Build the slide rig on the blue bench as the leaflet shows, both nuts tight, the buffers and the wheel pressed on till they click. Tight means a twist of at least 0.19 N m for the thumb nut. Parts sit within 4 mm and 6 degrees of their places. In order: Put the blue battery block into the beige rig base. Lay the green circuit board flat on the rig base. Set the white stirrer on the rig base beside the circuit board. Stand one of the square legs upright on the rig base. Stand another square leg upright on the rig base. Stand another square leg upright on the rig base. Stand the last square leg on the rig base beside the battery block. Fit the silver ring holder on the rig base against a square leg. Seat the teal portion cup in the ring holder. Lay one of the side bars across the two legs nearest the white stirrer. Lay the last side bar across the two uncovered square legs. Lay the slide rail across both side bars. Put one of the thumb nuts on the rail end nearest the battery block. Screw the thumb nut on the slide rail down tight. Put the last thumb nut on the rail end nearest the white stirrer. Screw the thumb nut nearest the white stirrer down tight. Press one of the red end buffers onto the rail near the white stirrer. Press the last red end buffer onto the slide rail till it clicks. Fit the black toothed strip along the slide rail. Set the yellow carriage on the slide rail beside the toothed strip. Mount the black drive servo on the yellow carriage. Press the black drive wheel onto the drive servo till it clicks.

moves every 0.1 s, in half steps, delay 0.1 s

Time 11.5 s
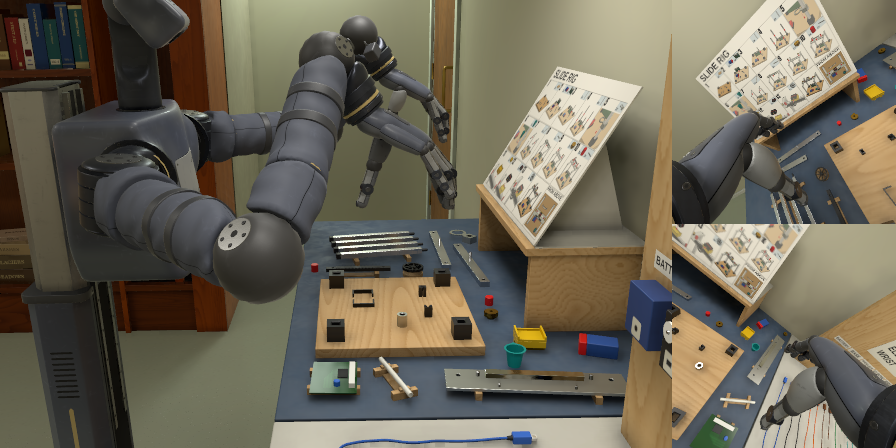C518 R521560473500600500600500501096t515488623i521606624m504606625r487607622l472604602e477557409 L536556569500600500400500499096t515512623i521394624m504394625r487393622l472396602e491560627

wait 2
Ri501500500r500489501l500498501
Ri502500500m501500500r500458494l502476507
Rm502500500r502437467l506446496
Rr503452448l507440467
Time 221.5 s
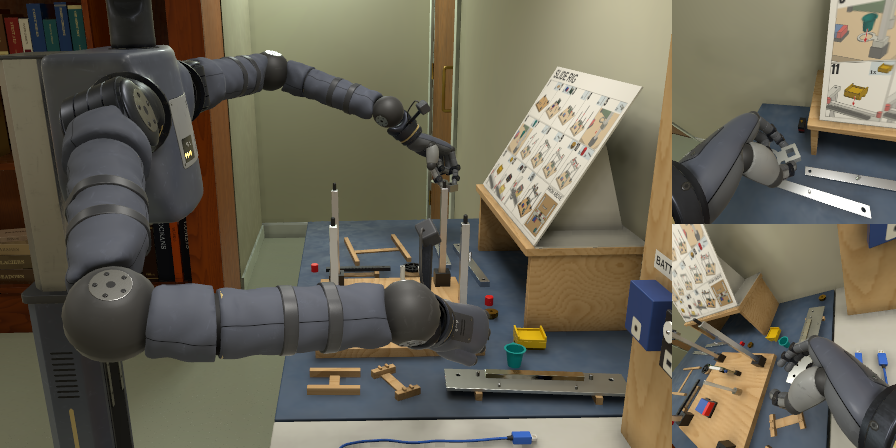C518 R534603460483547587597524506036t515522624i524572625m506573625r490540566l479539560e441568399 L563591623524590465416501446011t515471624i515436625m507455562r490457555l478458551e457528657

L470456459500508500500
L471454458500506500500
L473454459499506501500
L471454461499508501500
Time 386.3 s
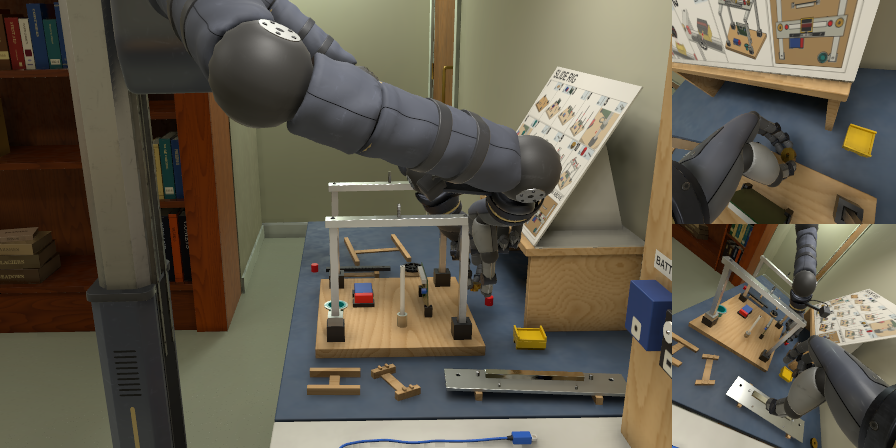C518 R547583458500599517502483599041t515508625i515586626m506543574r490540566l478539559e481510401 L559613525503595468430479432018t515471624i524439626m506438625r490458556l478458551e510534592

L496458501e513482515
L497458503e512484514
L499460501e509486511
L501460499e509486508
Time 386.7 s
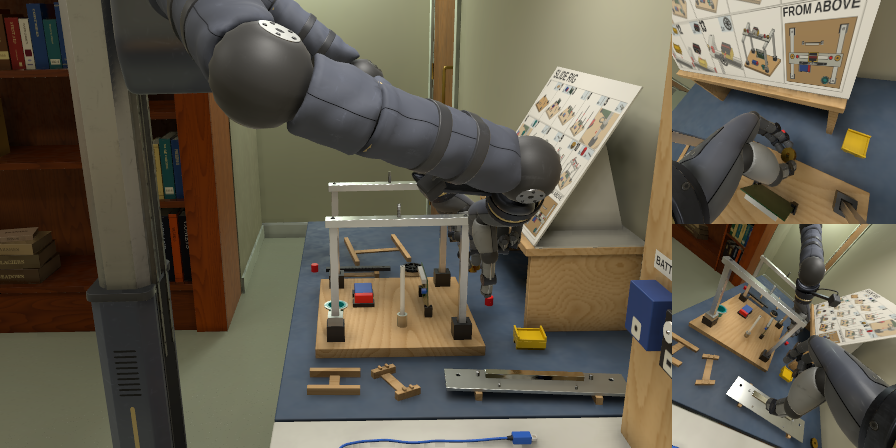C518 R547583458500599517502483599041t515508625i515586626m506543574r490540566l478539559e481510401 L558603525504595469431480431018t515471624i524439626m506438625r490457556l478458551e512530596

L500462497500498500500e510486507
L499462499
L500460500
L500460500
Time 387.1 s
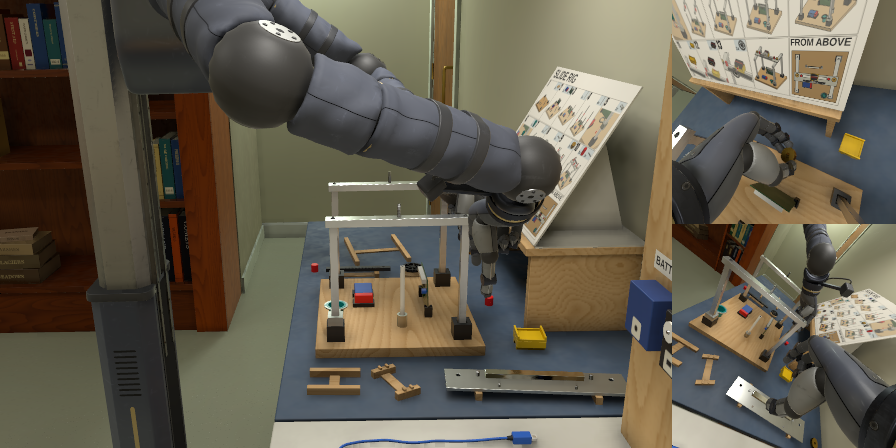C518 R547583458500599517502483599041t515508625i515586626m506543574r490540566l478539559e481510401 L558595525504595468431480430018t515471624i524439626m506438625r490457556l478458551e514528597

L499458501
L500458503
L500458500
L499460499e511480505
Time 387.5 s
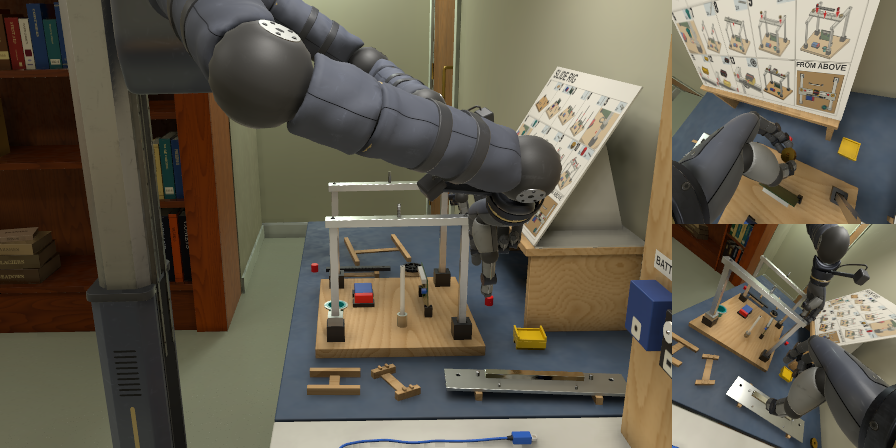C518 R547583458500599517502483599041t515508625i515586626m506543574r490540566l478539559e481510401 L558585525504595468431480430018t515471624i524439626m506438625r490457556l478458551e516524599

L499462501
L499460501e513476507
L497458500e514472505
L497458500e513476504
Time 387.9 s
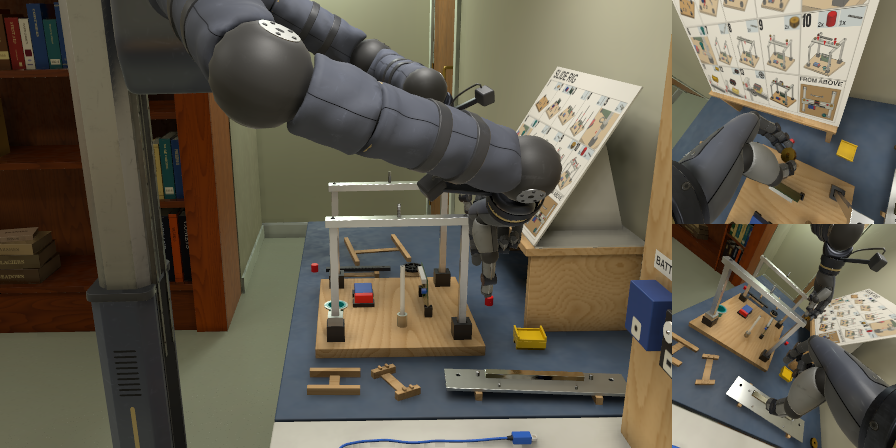C518 R547583458500599517502483599041t515508625i515586626m506543574r490540566l478539559e481510401 L558576525504595468431480430018t515471624i524439626m506438625r490457556l478458551e519519601

L497458500e509482506
L499458501e507482504
L500458503
L500464503t501491498i499508497m500502500
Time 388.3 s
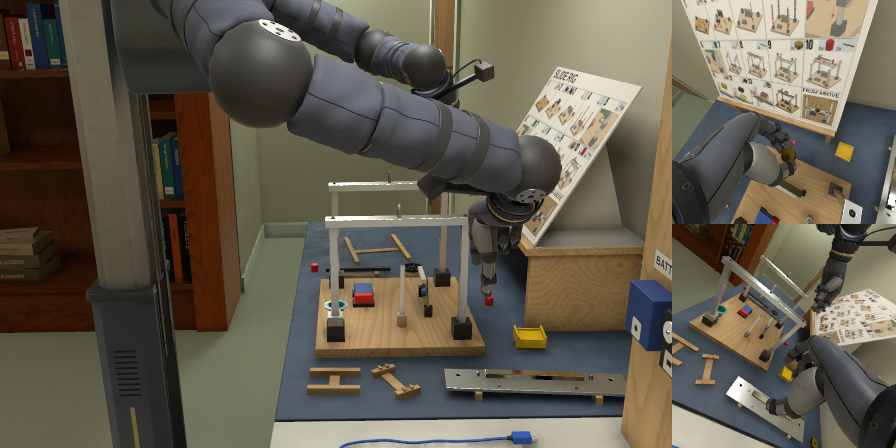C518 R547582458501599517502483599041t515508625i515586626m506543574r490540566l478539559e481510401 L557567525504595468431480430018t515471624i524439626m506438625r490457556l478458551e520515601

L500468503
L503474503
L501482501
L500490500
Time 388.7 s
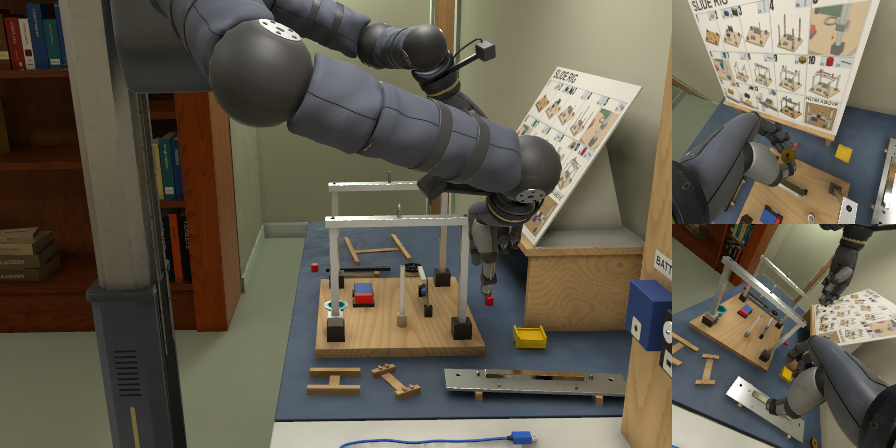C518 R547583458500599517502483599041t515508625i515586626m506543574r490540566l478539559e481510401 L558561526504595469431480430018t515471624i524440625m506438625r490457556l478458551e521513602

hold
hold
hold
R500502500 L499498501
R500508500e500510500 Le503502503
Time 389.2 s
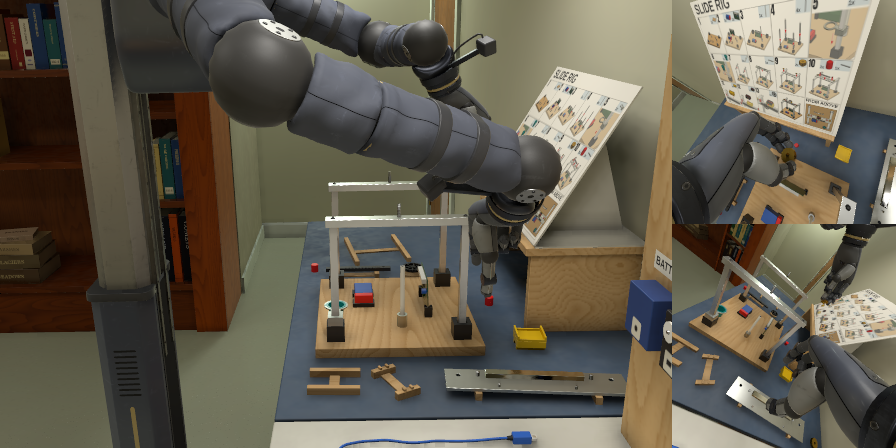C518 R547583458501599517502483599041t515508625i515586626m506543574r490540566l478539559e481510401 L557560526504595469431480430018t515471624i524440625m506438625r490457556l478458551e521513602

R499518501e500520500 L500498500e506508503
R499526501e499528499 Le507514501
R500532500e500532500 Le507516501
R501534499e500534500 Le506518500
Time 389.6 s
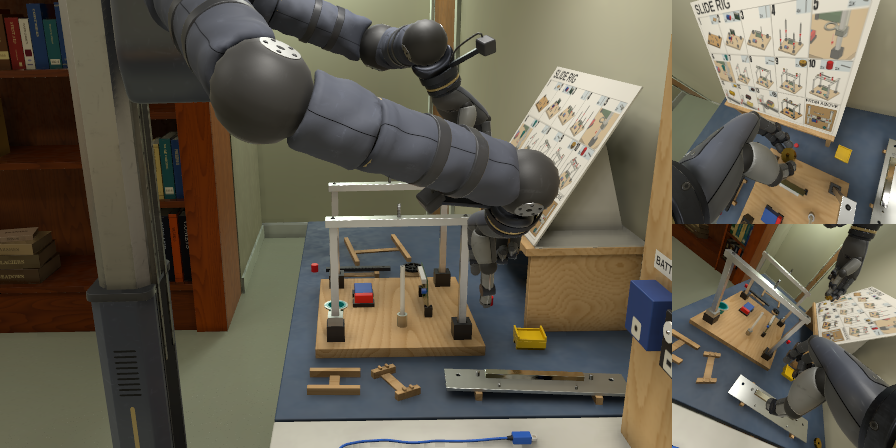C518 R547588458501599517502483599041t515508625i515586626m506543574r490540566l478539559e481516401 L558560526504595468431480430018t515471624i524440625m506438625r490457556l478458551e523515602

R500532500e500532500 Le506518500
R499528501e500528500 L500500500t503490498e506516500
R500520500e500522500 Le504514501
R500512500e500512500
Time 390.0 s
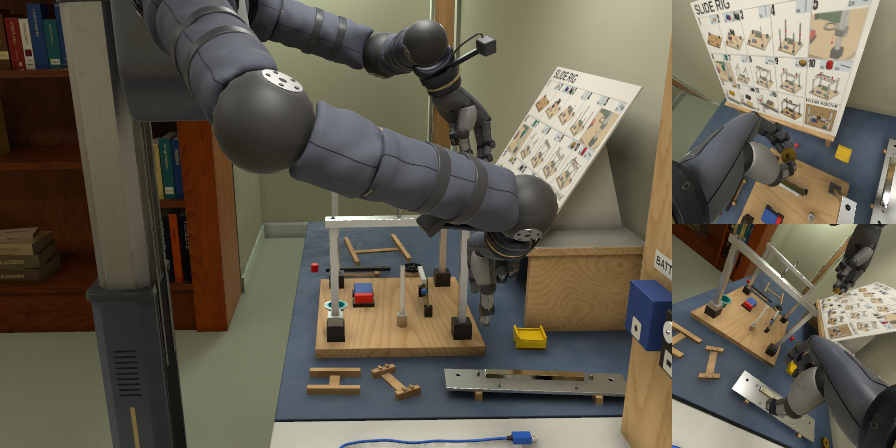C518 R547595458500599517502483599041t515508625i515586626m506543574r490540566l478539559e481522401 L558560526504595469431480430018t515471625i524439625m506438625r490457556l478458551e524519602

hold
hold
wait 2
Rt500498500i501503500m500500503
Rt500492501i503509501m499501518
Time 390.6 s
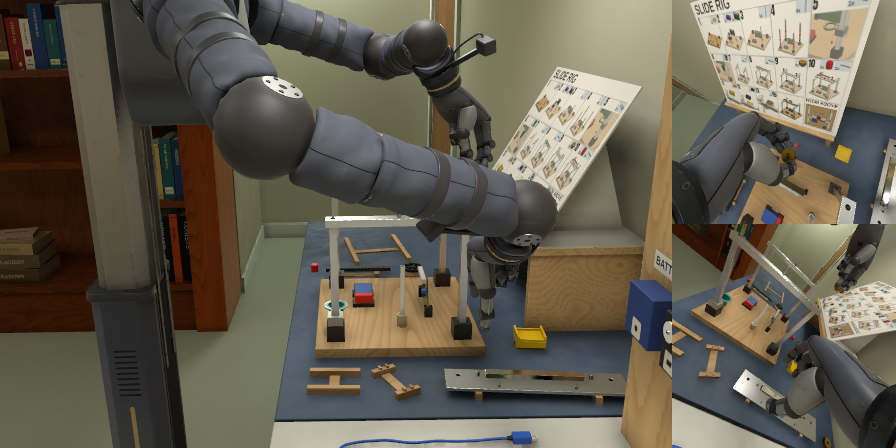C518 R547595458501599517502483599041t515508625i515586626m506543574r490540566l478539559e481523401 L558560526504595469431480430018t515471625i524439625m506438625r490457556l478458551e524519602

Rt500487500i505514500m499519540
Rt500485499i506513499m500550544 L499500501
Rt500488498i506508499m501558529
Ri504506498m501541508
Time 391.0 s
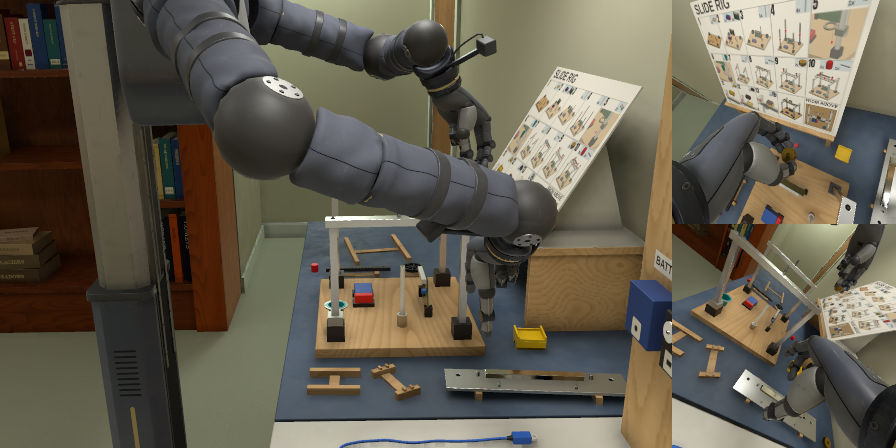C518 R547595458500599517502483599082t515492624i521602625m505577623r490540566l478539559e481523401 L558560526504595469431480430018t515471625i524439625m506438625r490457556l478458551e524519602

Rm501518500
hold
hold
R509506503497502500500t500501500i500502499m500499499 L497498511500502500500
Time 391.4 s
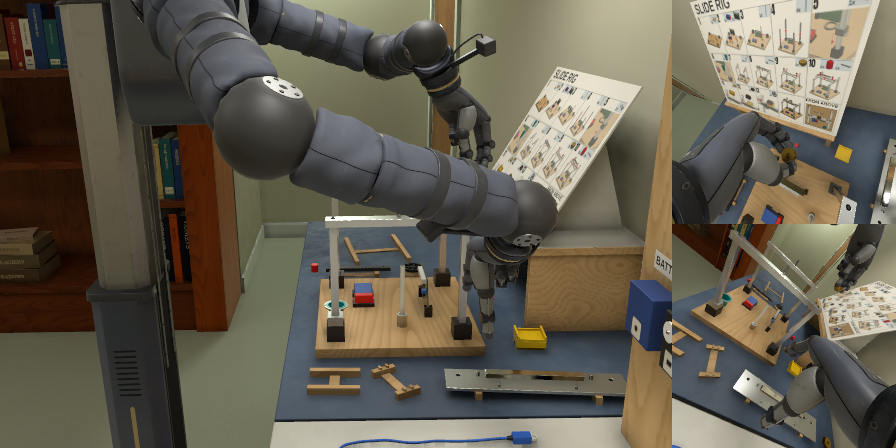C518 R547595458500599517502483599096t515488623i524602626m507606626r490540566l478539559e481523401 L558560526504595469431480430018t515471625i524439625m506438625r490457556l478458551e524519602

R520512505494502500500t500504501i500499500m500496500 L495498526503502500500
R531520511493502502500t500507502i500501500m500499500 L489496540506502503500e498482534
R536528512490504502500t500512503i500499500m500496501r500500498l500500498 L487496551507504504500e499466544
R541532512489506500500t500504500i500501499m500495500r500500501l501500500 L485496555506504503500e495470548
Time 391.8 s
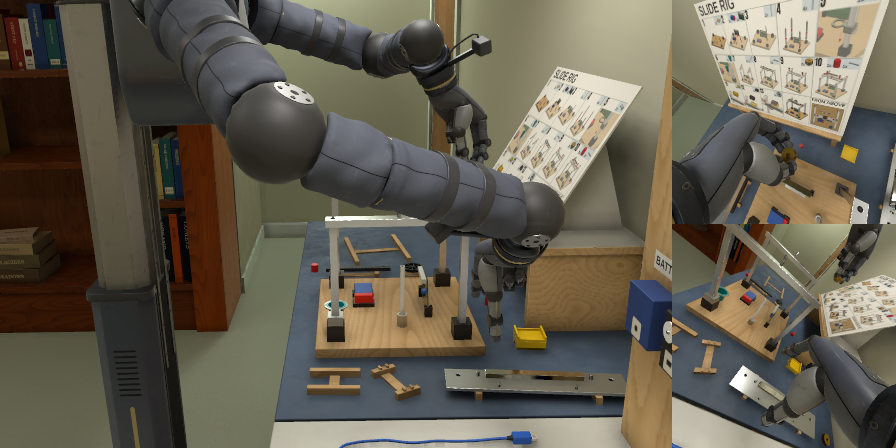C518 R552599460500599513504487599093t515494625i523599626m506604625r490540566l478539559e487526406 L556559532503596471430481431018t516471625i524439625m506438625r490457556l478458551e523516609

R544532512489506500500t500502499r500500501 L482496553506504503500e491474547
R544532512489504500500m500496500r500500501l500500501 L482494553509504503500e488478544
R544530512490504499500t500503500i501500498m500495500 L485494553509504503500e484484543
R543530511490506499500t500504500i501497498 L485496553507504504500e484486543
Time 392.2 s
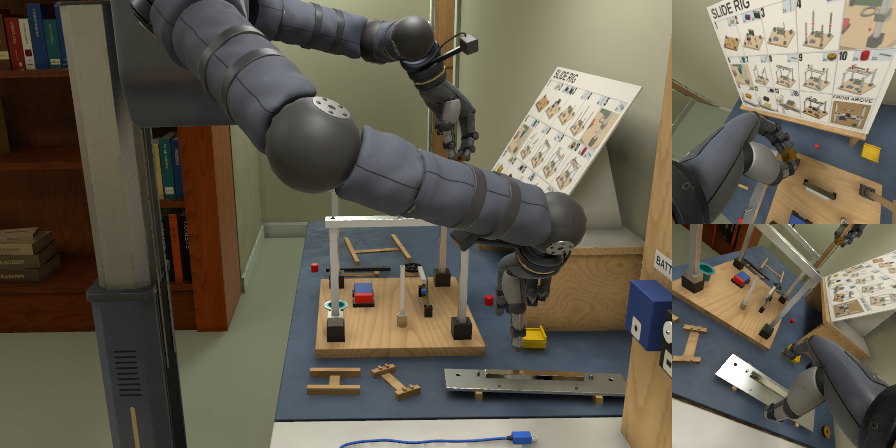C518 R561606462500600505508495600083t515498624i523596627m506597626r490540566l479539559e495530414 L552558544500597476429483432018t516471625i524439625m506438625r490457556l478458551e520511619

R537534508492504500500t500504500i500496498m500496500 L484494551507504504500e484476543
R524542504494502500500t500501500i500505499m500499500 L484494554507504504500e481476543
R516544501t500507500i500501500m500495499r500500499l500500499 L485494555509504503500
R508546500t500501500i500498500m500499500r500500499l501500500 L484498557509504503500
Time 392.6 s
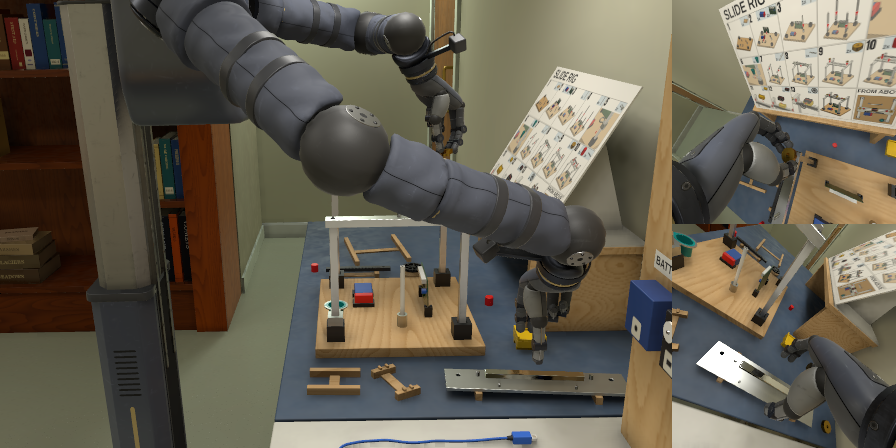C518 R568614463499600500510500599077t515502625i524596625m506593625r490540566l478539559e501534422 L549558556497598481427485433018t516471625i524439625m506438625r490457556l478458551e516507629

R508536500t500505500i500494500m500498500r500500499l501500499 L485496555507502504500
R503528500t500499500i500498500m500499500r500500501l500500501 L485496555506502503500t501490497
R501518501t500503500i500499500m500497500 L484496554507504501500
Rt500498500i500499500m500499500 L484498545507504501500
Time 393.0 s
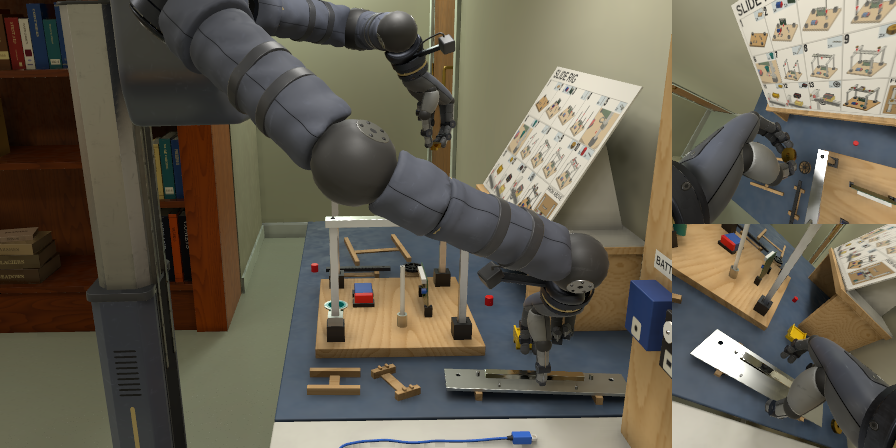C518 R569622463500600500510500599070t515506625i524591625m506590625r490540566l479539559e503537427 L545557569495599486426487434017t515471624i524439625m506438625r490457556l478458551e509505638

L488498536506502503500
L492498526504502504500e486488517
L496498516
R501500499 L499498507
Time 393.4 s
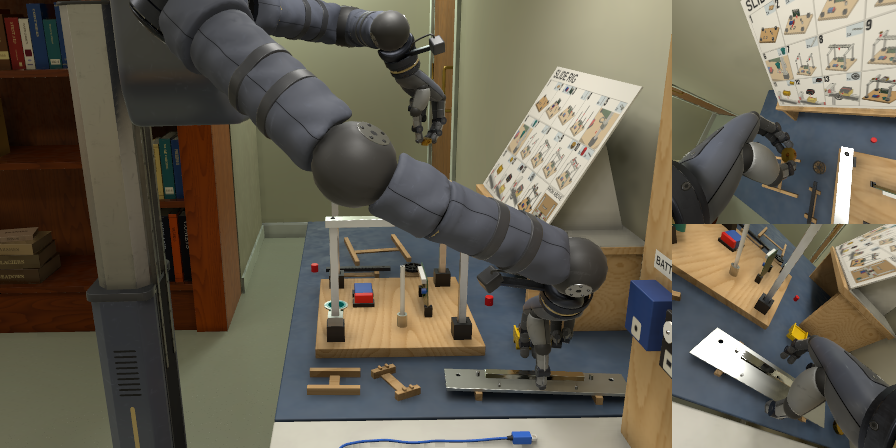C518 R570622463500600500511500599070t515505625i524590625m506589625r490540566l478539560e503537427 L543557576493599490425488435017t515471624i524439625m506438625r490457556l478458551e506504642

L500500503501500499500
hold
hold
R499504501m500499500
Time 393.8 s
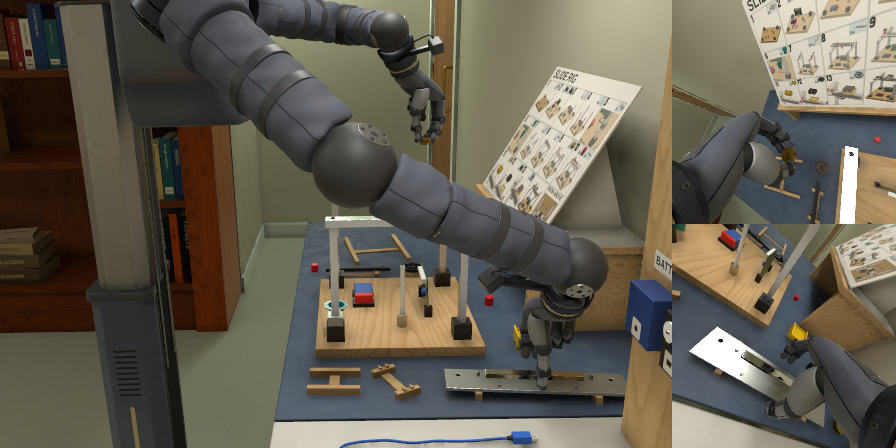C518 R570622463500600500511500599070t515504625i524590625m506589625r490540566l478539560e503538427 L543556577493599491425489435017t515471624i524439625m506438625r490457556l478458551e505503642

R499508501
R500512500t500504500i500497500m500497500r500500499l500500499
R500516500t500501500i500498500m500499500
R500518500t500504500i500497500m500497500
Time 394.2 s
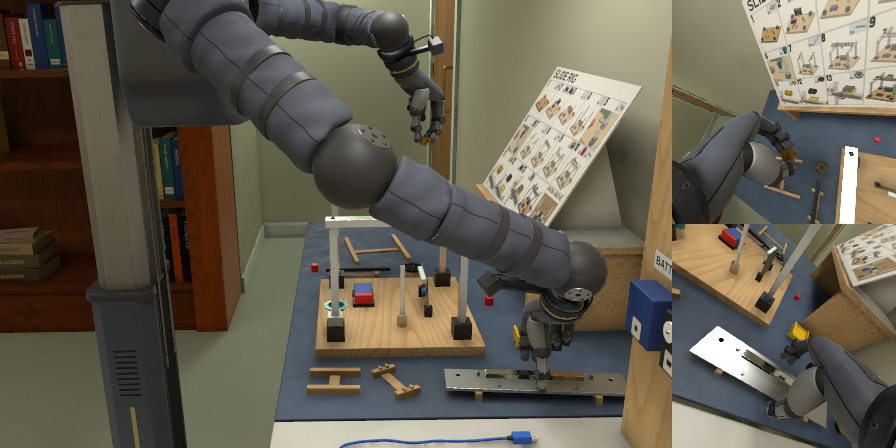C518 R570624463500600500511500599067t515506625i524588625m506588625r490540566l478539559e503539429 L543556577493599491425489435017t515471624i524439625m506438625r490457556l478458551e505503642

R500518500t499500500i500499500m500499500l501500500
R500514500t500499500m500501500r500500501
R500512500i500501500
R499508499
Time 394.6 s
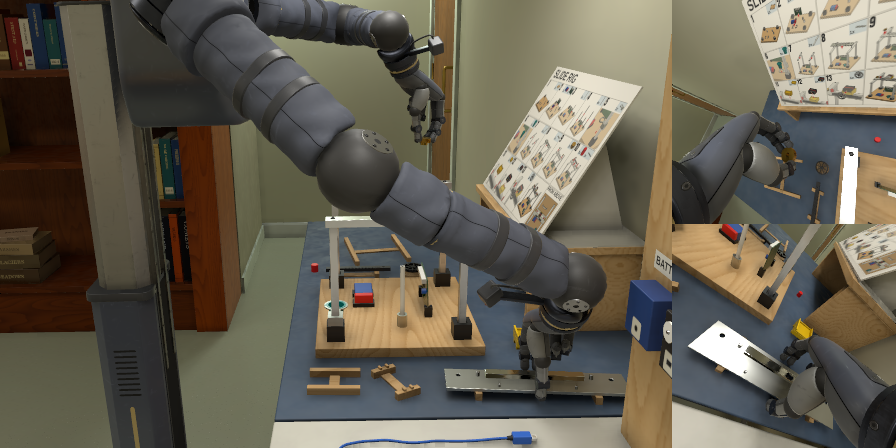C518 R570628463500600500511500599066t515506625i524587625m506587625r490540566l479539559e504540432 L543557577493599491425489435017t515471624i524439625m506438625r490457556l478458551e505503642

R497506500
hold
hold
hold
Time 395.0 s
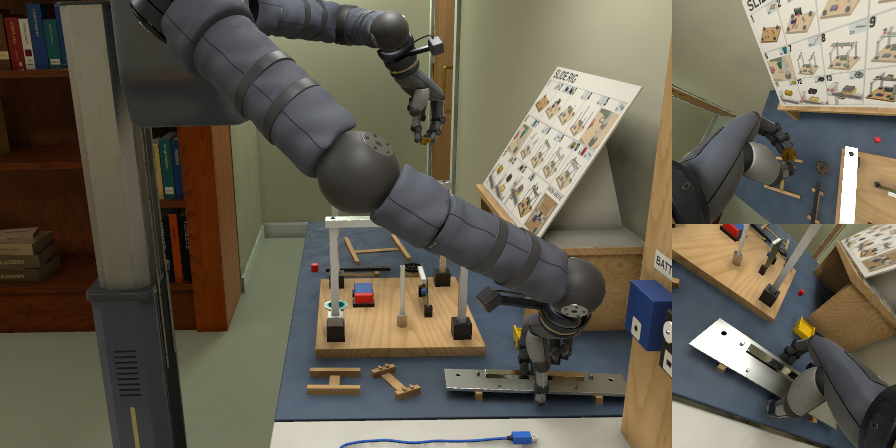C518 R570629463500600500511500599067t515506625i524588625m506588625r490540566l479539559e504541432 L543557577493599491425489435017t515471624i524439625m506438625r490457556l478458551e505503642

R500500500t500504500i500495500m500495500
Lt502491498
Rt500504500i500495500m500495500
Rt500504500i500495500m500495500
Ri500495500m500495500
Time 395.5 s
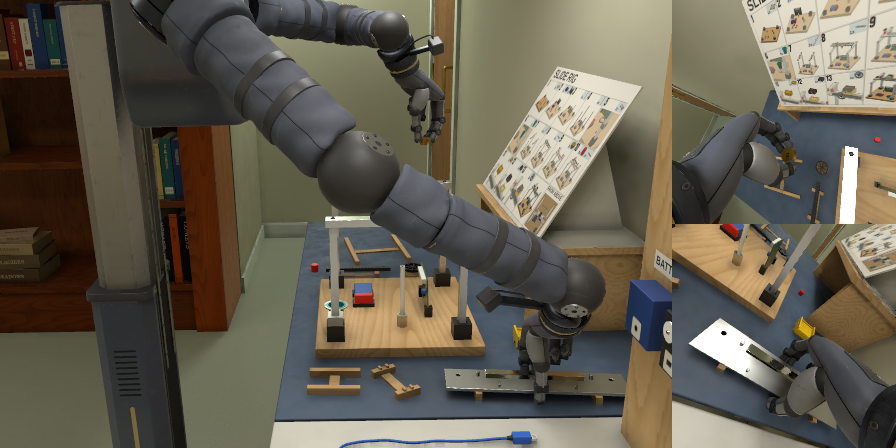C518 R570629463500600500511500599056t515511625i524582625m506582625r490540566l479539559e504541432 L543557577493599491425489435017t515471624i524439625m506438625r490457556l478458551e505503642

Rt500504500i500499500m500499500
Rt500499500i500501500m500501500
Rt500507499i500496499m500496499r500500499
Rt500515498i499491499m500491498r500500497l500500498
Rt501522497i499488499m500489498l500500497
Rt501520497r500500497
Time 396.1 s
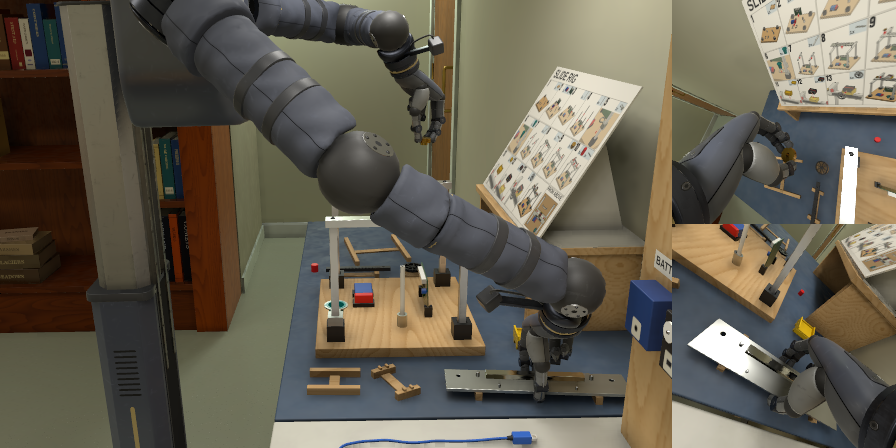C518 R570629463500600500511500599050t515514624i523579625m506579625r490540564l479539557e504541432 L543557577493599491425489435017t515471624i524439625m506438625r490457556l478458551e505503642

Rt501522496i499488498m500488497r500500497l501501497
Ri499488498r500500497
Rr500500497l500501498
Rm499489498r500500497l500500498
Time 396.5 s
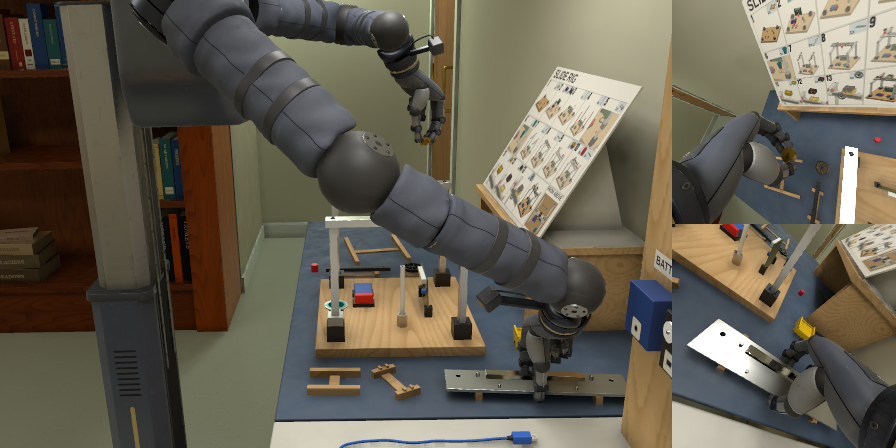C518 R570629463500600500511500599049t515514624i523578625m507578625r490540560l479540554e504541432 L543557577493599491425489435017t515471624i524439625m506438625r490457556l478458551e505503642

R500496500
R499492501t502522496r500501498l500501498
R499486501
R500482500
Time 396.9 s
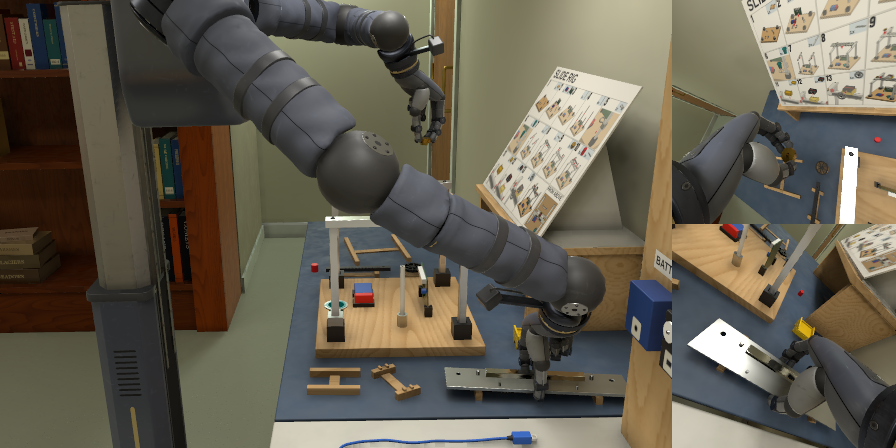C518 R569628464500600500511500599050t515514624i523578625m506578625r491541558l479541552e503540431 L543557577493599491425489435017t515471624i524439625m506438625r490457556l478458551e505503642

R501478499r499501499l500501499
R501476501
R501478501e501484487
R500482497r500501499
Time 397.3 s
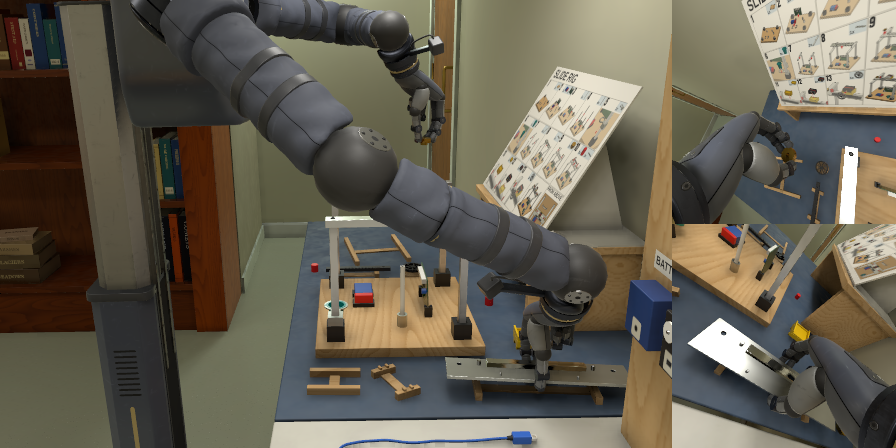C518 R570623463500600500511500599050t516514624i523578625m506578625r490541557l478542551e503538428 L543556577493599491425489435017t515471624i524439625m506438625r490457556l478458551e505503642

R500486497
R499490501
hold
R499496501
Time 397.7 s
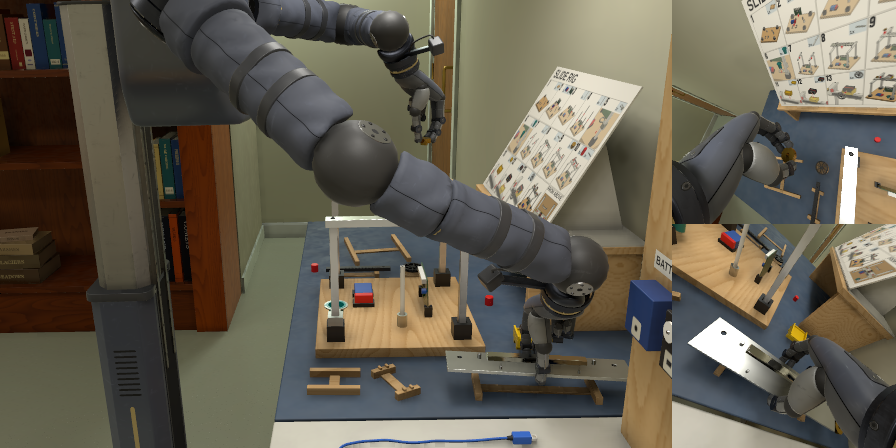C518 R570621463500600500510500599050t516514624i523578625m506578625r490542556l478542551e503537426 L543557577493599491425489435017t515471624i524439625m506438625r490457556l478458551e505503642

hold
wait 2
R499492499
R500484500e499484499 Le500492500
R500474500e501474501 Le497486500
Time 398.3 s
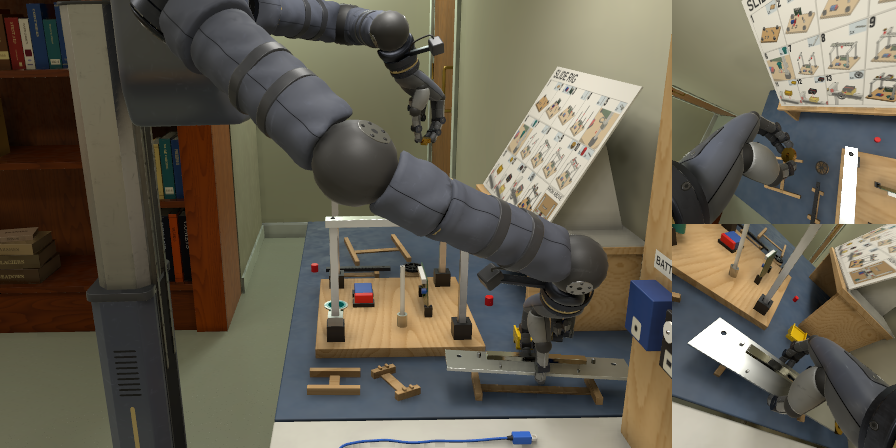C518 R570621463500600500511500599050t516514624i523578625m506578625r490542556l478542551e502535426 L543557577493599491425489435017t515471624i524439625m506438625r490457556l478458551e505502642

R499468501e500468503 Le499482499
R499466501e500466500 Le499482499
R500464500e500464500 Le499482499
R500466500e500468500 Le499482499
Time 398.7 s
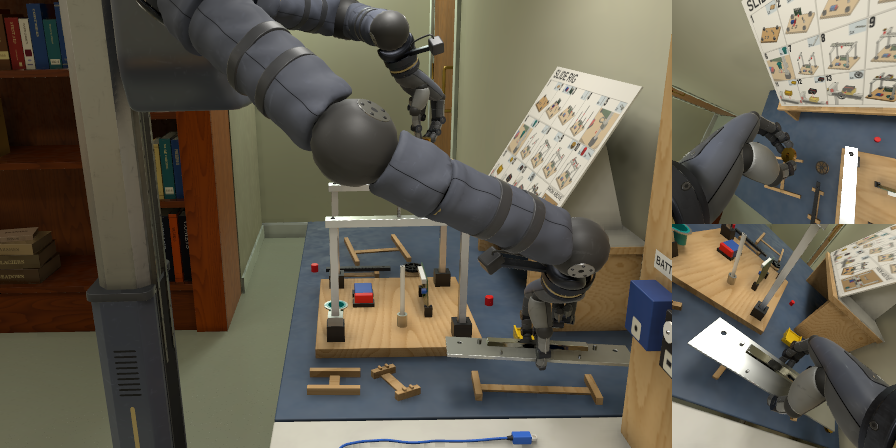C518 R570614463500600500511500599050t516514624i523578625m506578625r490542556l478542551e503528426 L543556577493599491425489435017t515471624i524439625m506438625r490457556l478458551e505498642

R500474500e500474500 Le499484499
R499482501e500482500 Le499490499
hold
R500496500
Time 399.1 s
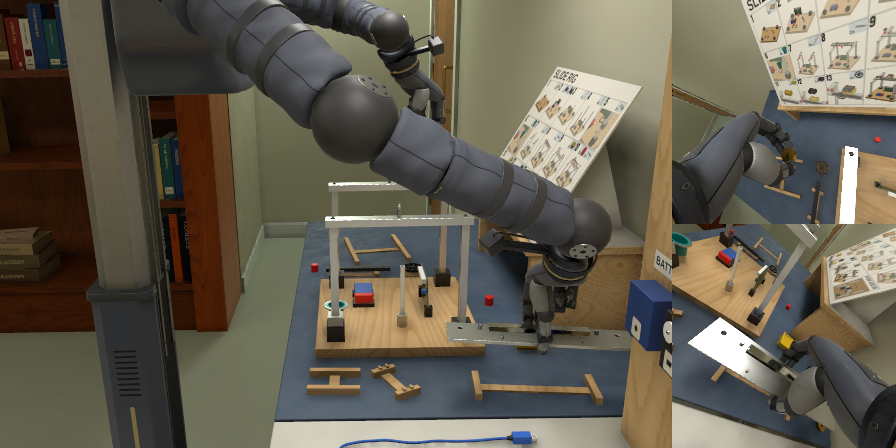C518 R570609463500600500511500599050t516514624i523578625m506578625r490542556l478542551e503524426 L543557577493599491425489435017t515471624i524439625m506438625r490457556l478458551e505496642

Rt500522496m500489497r500501499
hold
hold
R497486500
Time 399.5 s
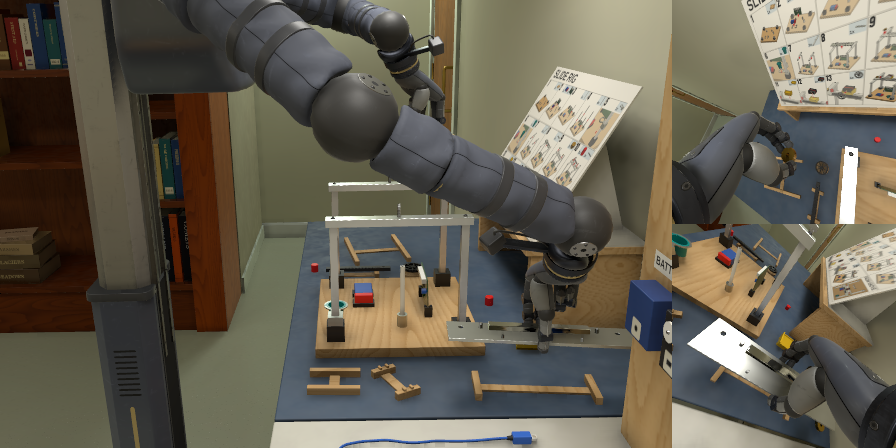C518 R570609463500600500511500599050t515514624i523578625m506578625r490543556l478542551e503524426 L543557577493599491425489435017t515471624i524439625m506438625r490457556l478458551e505496642

R496472499
R496456499
R496446499
R494440497
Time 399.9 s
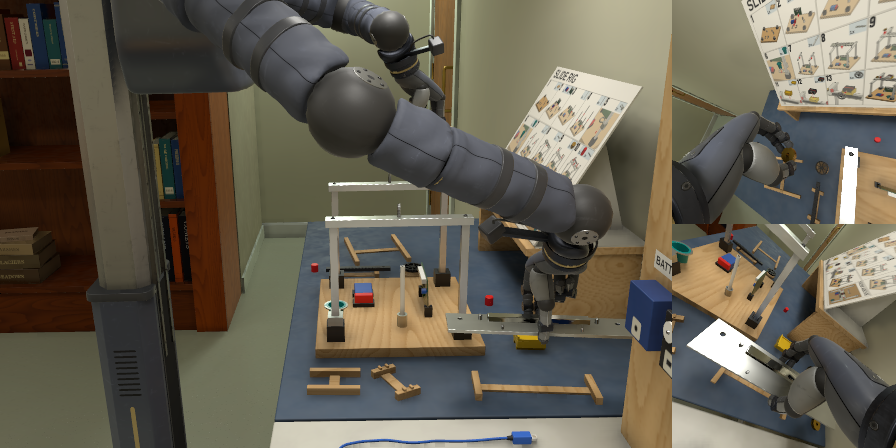C518 R569602463500600500511500599050t515514624i523578625m506578625r490543556l478542551e501520421 L543557577493599491425489435017t515471624i524439625m506438625r490457556l478458551e505496642

R493440499
R492442503500502500500
R492444506500506500500e488470472
R492442509500508500500t502523496e490468473
